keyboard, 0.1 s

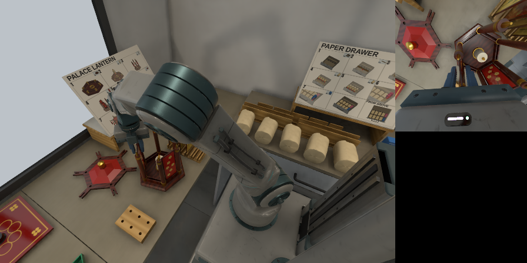R -225 548 463, 0 100 0, 97 0 26, 22. Base. Camera 1525, 1 70 72, 100 -1 0

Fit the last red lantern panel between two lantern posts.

> r8
